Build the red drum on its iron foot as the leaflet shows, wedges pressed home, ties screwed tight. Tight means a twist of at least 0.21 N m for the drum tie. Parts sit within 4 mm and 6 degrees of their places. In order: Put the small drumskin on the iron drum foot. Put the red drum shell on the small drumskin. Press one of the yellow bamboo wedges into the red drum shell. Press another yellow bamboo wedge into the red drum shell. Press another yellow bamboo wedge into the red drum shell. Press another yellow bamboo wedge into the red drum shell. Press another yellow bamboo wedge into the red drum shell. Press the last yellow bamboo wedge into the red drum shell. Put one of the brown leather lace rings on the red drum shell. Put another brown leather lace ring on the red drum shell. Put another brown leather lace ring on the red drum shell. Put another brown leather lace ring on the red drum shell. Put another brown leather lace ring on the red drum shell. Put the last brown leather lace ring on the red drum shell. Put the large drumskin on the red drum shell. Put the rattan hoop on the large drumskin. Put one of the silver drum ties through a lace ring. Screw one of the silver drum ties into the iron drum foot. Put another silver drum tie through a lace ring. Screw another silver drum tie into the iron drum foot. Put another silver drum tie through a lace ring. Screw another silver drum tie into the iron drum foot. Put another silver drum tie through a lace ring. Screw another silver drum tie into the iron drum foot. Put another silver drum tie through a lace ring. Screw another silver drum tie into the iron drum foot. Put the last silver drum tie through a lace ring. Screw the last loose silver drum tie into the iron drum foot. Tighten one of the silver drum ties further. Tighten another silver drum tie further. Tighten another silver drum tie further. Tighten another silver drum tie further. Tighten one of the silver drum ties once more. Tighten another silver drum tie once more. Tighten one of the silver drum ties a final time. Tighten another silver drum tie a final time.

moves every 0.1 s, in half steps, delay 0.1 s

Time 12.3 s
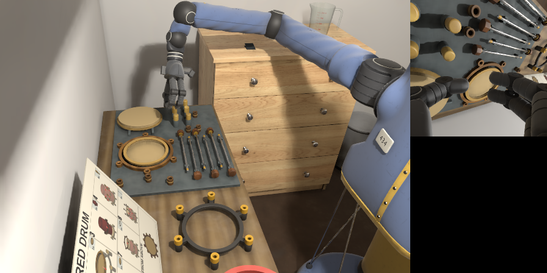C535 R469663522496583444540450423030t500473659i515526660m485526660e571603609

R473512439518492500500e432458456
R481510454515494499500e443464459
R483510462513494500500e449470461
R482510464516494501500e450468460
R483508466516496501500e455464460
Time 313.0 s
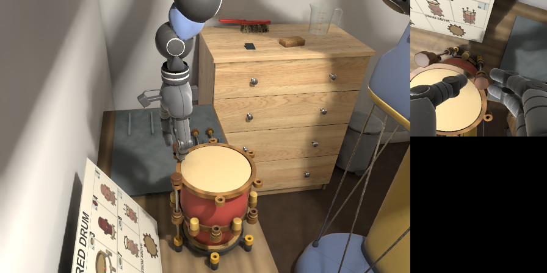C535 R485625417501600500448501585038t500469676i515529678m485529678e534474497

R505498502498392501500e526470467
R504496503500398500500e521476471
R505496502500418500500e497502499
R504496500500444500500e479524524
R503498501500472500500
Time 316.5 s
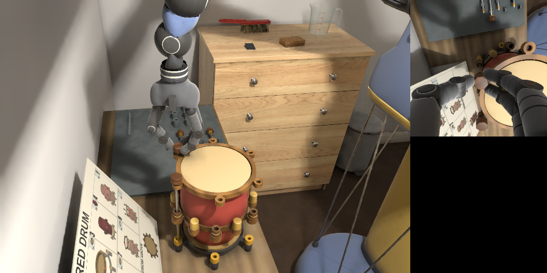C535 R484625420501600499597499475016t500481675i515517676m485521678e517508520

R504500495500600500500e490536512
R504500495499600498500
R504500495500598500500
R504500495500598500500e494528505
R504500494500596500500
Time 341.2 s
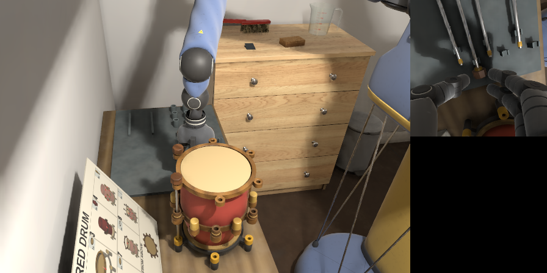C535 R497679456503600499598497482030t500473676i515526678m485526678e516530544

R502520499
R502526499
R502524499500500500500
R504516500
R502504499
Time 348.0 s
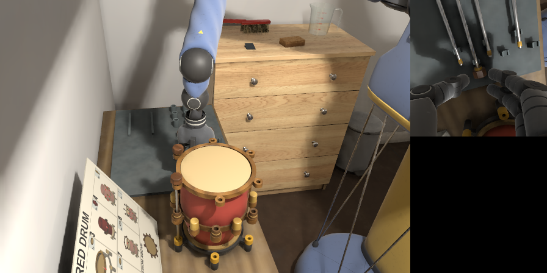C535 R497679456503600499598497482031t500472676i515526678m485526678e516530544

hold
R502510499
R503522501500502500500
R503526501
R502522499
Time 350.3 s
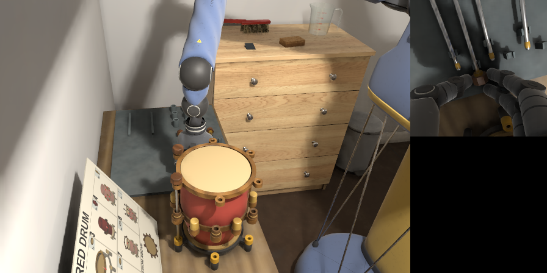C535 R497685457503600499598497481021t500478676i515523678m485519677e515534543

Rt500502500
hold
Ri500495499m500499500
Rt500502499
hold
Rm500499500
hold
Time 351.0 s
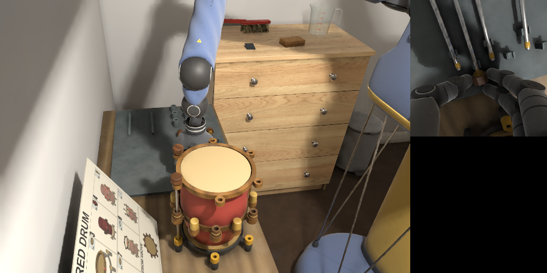C535 R497685457503600499598497481020t500478676i515523678m485519677e515534543

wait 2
R504496498
R502486499503500501500
R502474499
R502454499507500501500
R502438504510500502500t500502500e503454483
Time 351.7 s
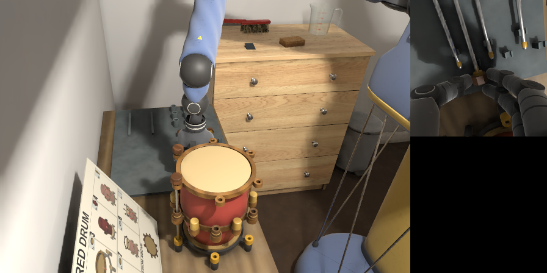C535 R497680457503600501598497481019t500478676i515522678m485518677e515531542

R500422509513500503500e505440479
R500416518514500502500t500503499e508438485
R498416528514500502500t500504499i500495499m500499500
R496418536516500501500t500505498i500494498
R493424544516500501500t500505498m500498500
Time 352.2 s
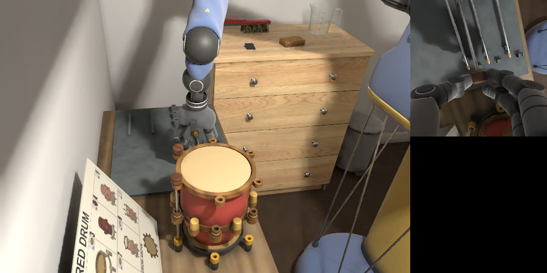C535 R496659463501599513598502481019t500478676i515522679m485517677e518514541

R492428547514500502500t500506498i500493497
R494438550514500502500i500493498e515454508
R493446548512500501500i500492498m500499500e514458506
R495460539509500500500
R498472528507500501500
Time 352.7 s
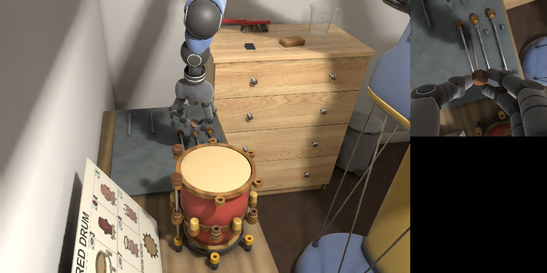C535 R494644476500598522598505481017t500479676i515522679m485516677e522502544

R500486513
hold
hold
R504496498502500499500t500504499
hold
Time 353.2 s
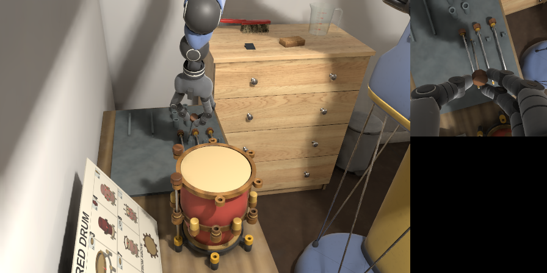C535 R493643478500597524598505481017t500479676i515522679m485516677e523501544

Ri500493498
Rt500505498i500492497
Rt500510496i500488496m500496498
R502492499t500514495i500485495m500493497
R502472499m500493497
R503450496i500484494
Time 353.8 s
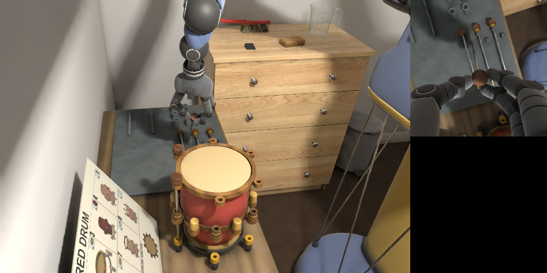C535 R493642478500597524598505481014t500480676i515522679m485513676e523500545

R508434489498502501500t500513495i500483494m500496499
R516424478497506499500m500497499
R526420462495514498500e517464503
R533420450490518498500e519460502
R538420442487520497500e526442493
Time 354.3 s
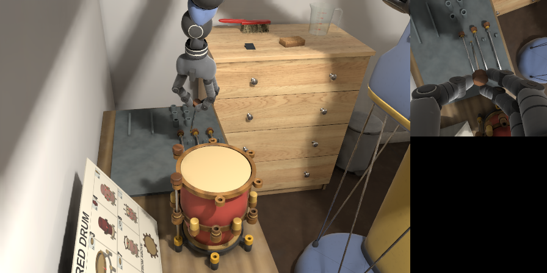C535 R497624472501598520597504474014t500481676i515522679m485512675e528489547

R540420441487522497500e527444495
R539418440488522499500e521460502
R539420440488520499500e516476510
R539420440486520498500e517478511
R539422440486522498500e515480512
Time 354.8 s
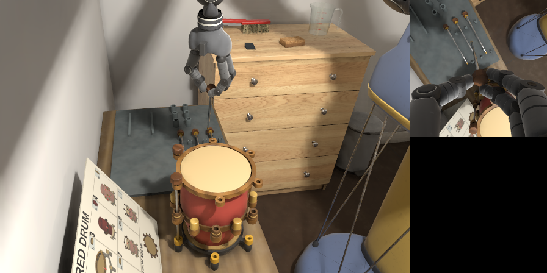C535 R507602456504600509590500457014t500481676i515522679m485512675e535477547

R539420440487522500500e514480509
R541420439487522500500e513482507
R537426436487524502500e511486503
R532430430486524503500e508488498
R524436420484526504500e502494490
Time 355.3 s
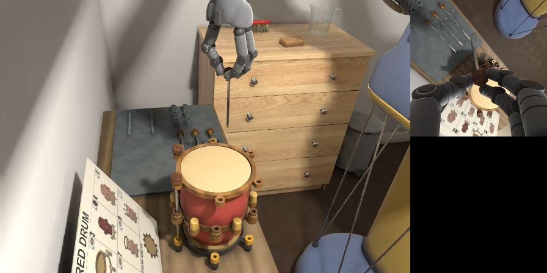C535 R516582440503600496579495439014t500481676i515522679m485512675e539471547

R516444413482530505500e495498482
R508458406482532505500i500482493m500498499e491504473
R499470402483532506500e486506464
R491480399482532509500e483510455
R487484399483532511500e483510448
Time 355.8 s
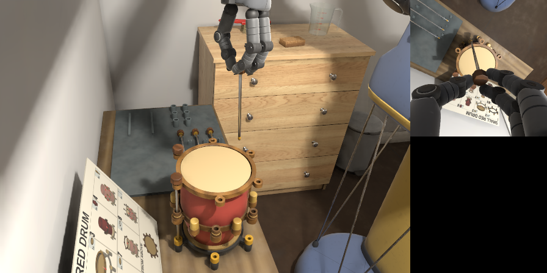C535 R517570415495598481559488420014t500481676i515522679m485512675e537470537

R487490399483532511500e485510440
R486490397484534513500e488506432
R484492398485534514500e492502423
R485494404486532516500e496502421
R491506430490524512500e494508440
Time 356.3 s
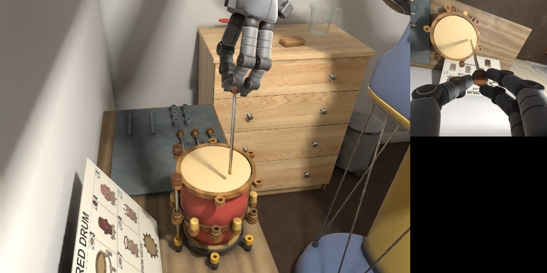C535 R512568388478594473533482408014t500481676i515522679m485512675e535470516

R496514462493514508500e492512466
R497512486
hold
Rm500499500
hold
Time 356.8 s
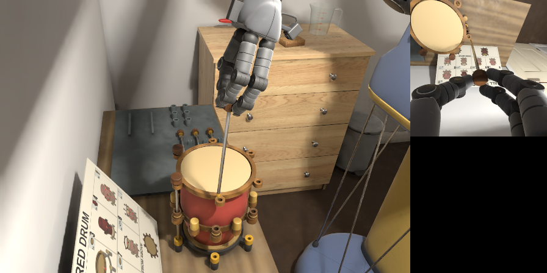C535 R510571381471591472526479406014t500481676i515522679m485512675e534471511

R504498495
hold
R503498496
R503498496
hold
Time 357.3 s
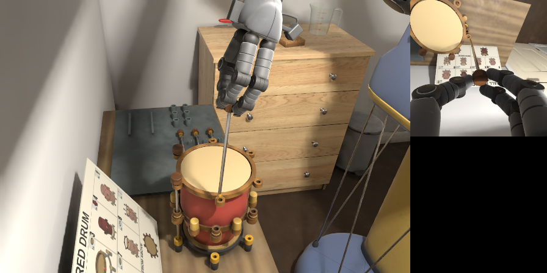C535 R510571380471591472526479406014t500481676i515522679m485513676e534471511

R504498498
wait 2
R502500499504500498500
R500502500504500495500
R500504500504500495500
R498508501
R500512500502500499500
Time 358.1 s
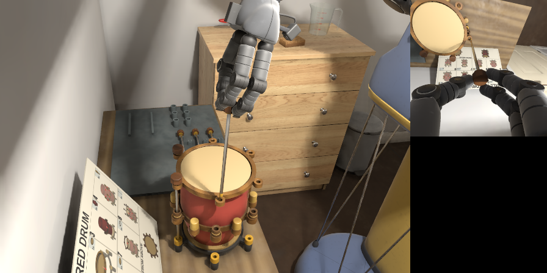C535 R510572381473593474526481405014t500481676i515522679m485513676e533472509

R502516499
R504520498
R504528498
R503548496e485526492
R503568496e480536488
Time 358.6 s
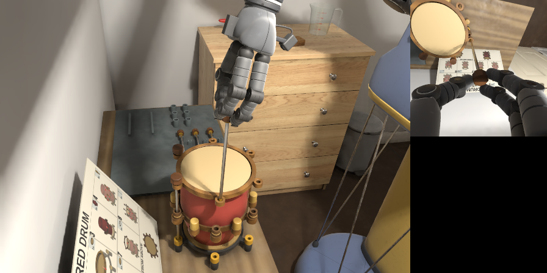C535 R510579381474593475525481405014t500481676i515522679m485513676e531476508

R503576496e476546488
R504576498e476548488
R504568498e478544489
R503560496e481540489
R503566496e480544488
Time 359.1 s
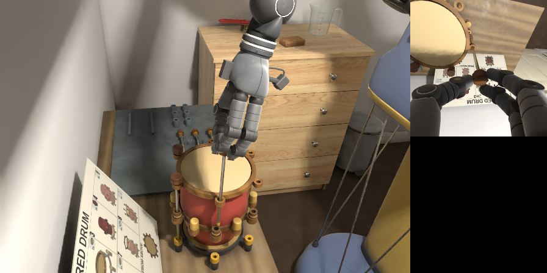C535 R510599380474593475525482405014t500481676i515522679m485513676e526486504

R503576496e478552487
R501578497i500481492m500499500e478554487
R501574497e480552488
R504558498
R504542498
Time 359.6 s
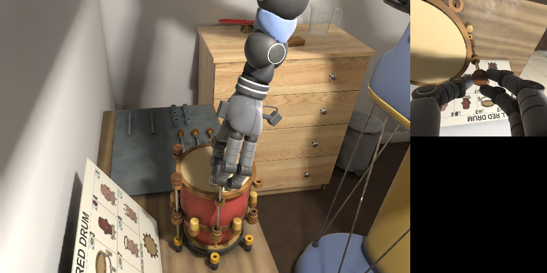C535 R509619380474593475525482405014t500481676i515522678m485513676e521499500

R503526496
R501518497
R500510496502500499500
R500506496
hold
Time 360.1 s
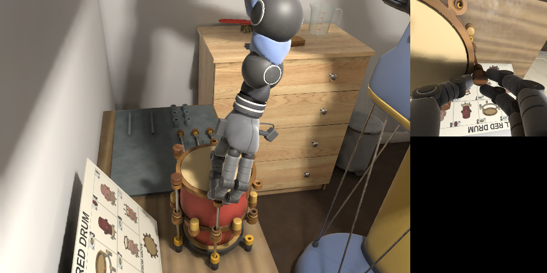C535 R509625379474593475525482405014t500480676i515521678m485513676e520502499

hold
R501502497t500507498i500491497m500499500
Rt500501500i500499500m500499500
Rt500498500i500501500m500502500
Rt500497500i500502500m500503500
R503500496t500497500i500503500m500505500
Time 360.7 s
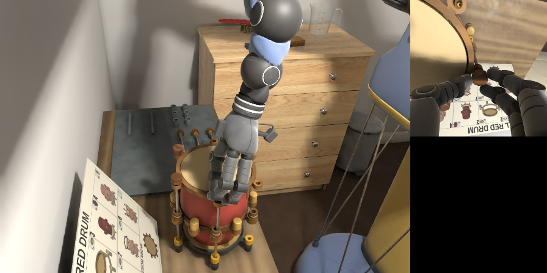C535 R508626379474593475525482405019t500478676i515523678m485514676e520502499

Rt500492500i500508500m500512501
Rt500491500i500506500m500512501
Rt500494500m500510501
Rm500506501
Rt500499501
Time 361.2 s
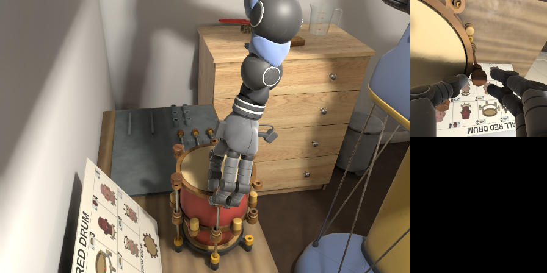C535 R509626379474593475525482405037t500469676i515530678m485527677e520502499

R502498499507488496500t500499501
R504498498521466494500e509484473
R502496495529444492500
R501494493530426493500i500499500e520470452
R502494495529414494500
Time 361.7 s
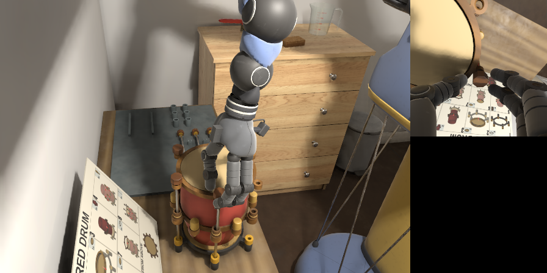C535 R509626379486598485559496420038t500469677i515530678m485529678e523497491

R501492497525410492500e525468447
R499492498523410488500t500501500e527470439
R500494496518410491500e529472438
R501498493512406494500
R500496496508402498500
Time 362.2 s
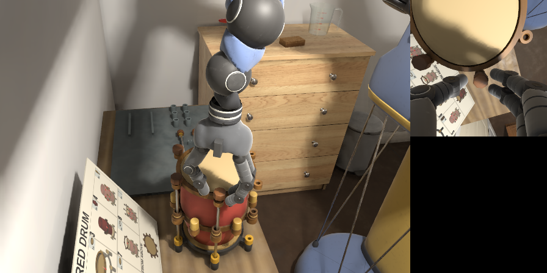C535 R509625378501600498600499492037t500469677i515529678m485529678e530488477

R502496495502396499500e530464462
R504496495500394500500
R503498496500392500500
R504498495500392500500e534468465
R504498495498394501500
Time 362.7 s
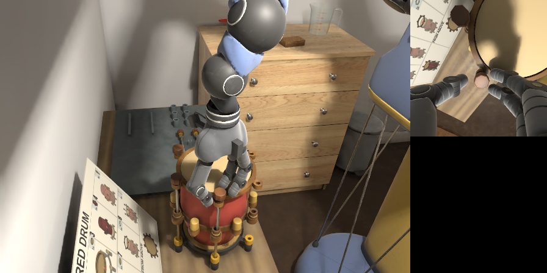C535 R509625377502600500561499579037t500470677i515529678m485529678e539477468

R504498495498394501500e540466464
R505498497500392500500
R505496497501388502500
R506496499498386501500
R504496500498388501500
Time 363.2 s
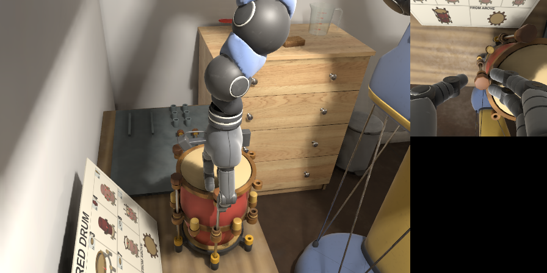C535 R510625377501600500463500593037t500470677i515529678m485529678e551467458

R505498502500394500500e543478460
R505498502500400500500
R504496500500402500500e522492477
R505496502500406500500e502500495
R502498504500412500500e490506507
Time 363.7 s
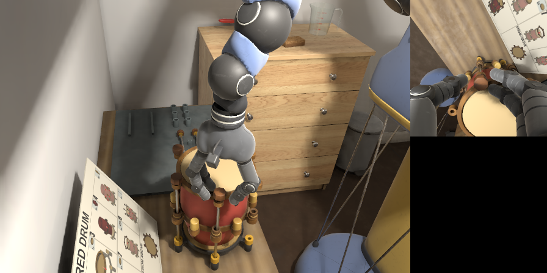C535 R511624377500600500403500525037t500470677i515529678m485529678e560462451

R502498504500426500500e476512519
R504498503500444500500e468518525
R503496501500470500500
hold
hold
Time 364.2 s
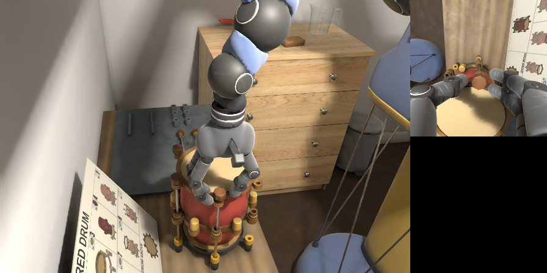C535 R510624378500600499402500482037t500470677i515529678m485529678e556464455

hold
hold
hold
R501498502
R501498502
hold
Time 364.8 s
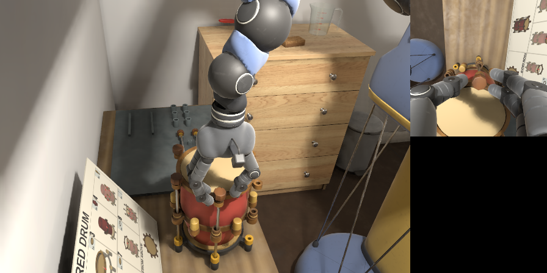C535 R510624378500600499401500483037t500470677i515529678m485529678e556464455

hold
Rt500507500i500494500m500494500
Rt500513500i500487500m500488500e484512508
Rm500488500
Rt500503499i500497499m500498500
Rt500505497i500498498m500498498
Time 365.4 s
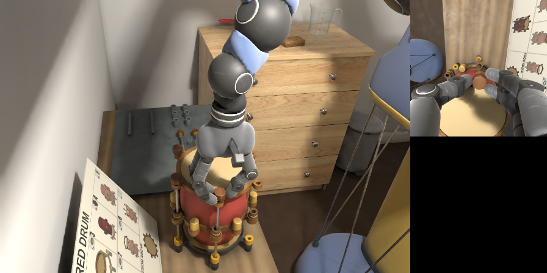C535 R510624378500600499401500483019t500478678i515518678m485520679e554464456

Rt500510495i500496497m500495497
R502498499500506500500t500511495i500494497m500493497e484514508
R502498499500526500500t500511496m500492498e459530530
R501498497500552500500i500495499e432554551
R501498497500580500500e423568555
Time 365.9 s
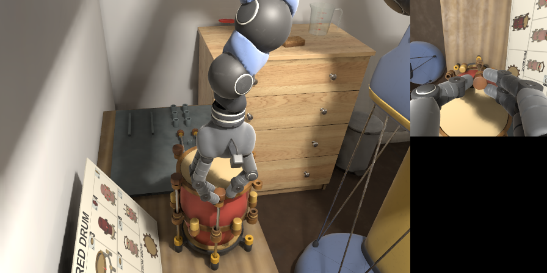C535 R511625378500600499400500496016t500480676i515517676m485521678e547470463

R498498496500598500500m500491497
R498498496500606500500i500496499
R500498496500608500500
R500500496500608500500
R498500496500608500500
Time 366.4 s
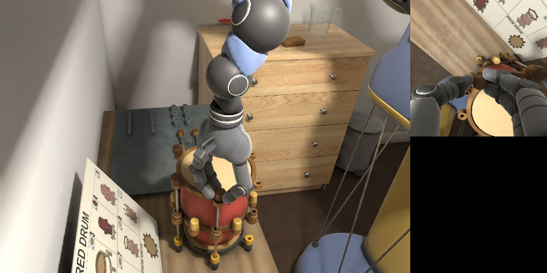C535 R510625377501600499437501578016t500480676i515516677m485521678e534483473

R499500498502608499500
R499500498502606499500
R499500498500604500500
R499498498501600502500e478542514
R500500500500594500500
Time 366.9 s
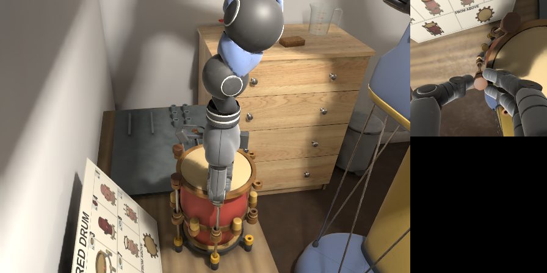C535 R509625378502600499531500595016t500481676i515516677m485522678e526495478

R502500499500588500500i500495499m500489497e486530507
R502500499500590500500e491520505
R502500499501596502500
R502500499500600500500
R502500499500602500500
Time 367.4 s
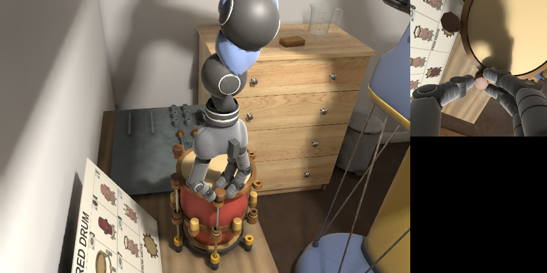C535 R508625379501600499593499538016t500481676i515517677m485522678e522503482

R502500499500602500500e485540510
R503500496500600500500t500508497i500494497m500487496
R503500496501598502500
R503500496501598502500
R503500496498596501500e489534505
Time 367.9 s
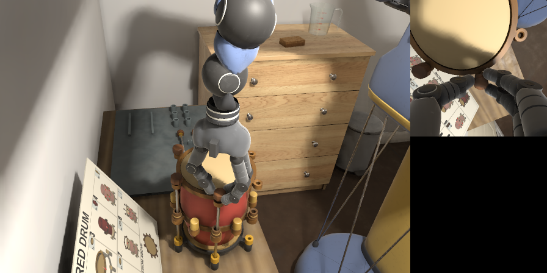C535 R509625380501600499585498448015t500482676i515517677m485522678e519513485

R503498496498596501500
R503498496500598500500
R503498496500598500500
R503498496500598500500e495528498
R501498497500594500500e502496495
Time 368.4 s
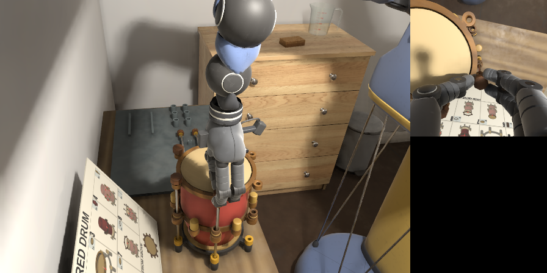C535 R510625380501600498511498401015t500481676i515516676m485522678e516521487

R501498497500590500500e504486491
R501498497501584502500
R501498497500572500500e504488491
R502498499500554500500e510464493
R500498500500530500500
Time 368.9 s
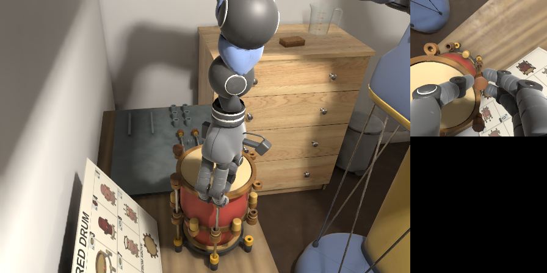C535 R510625379500600499440499420015t500481676i515516676m485521678e518516485

R501498502
hold
hold
Rt500506498i500496499m500491497e503494496
Rt500502500i500499500m500497500
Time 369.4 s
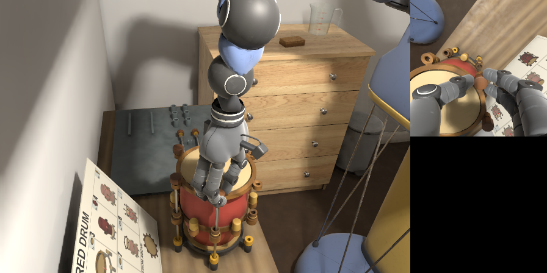C535 R510625379501600499433499425015t500481676i515516676m485521678e518515485

Rt500499500i500501500m500501500e504484495
R501498502t500498500i500502500m500502500
Rt500496500i500503500m500503500
Rt500495500i500504500m500504500
Rt500495500i500506500m500504500
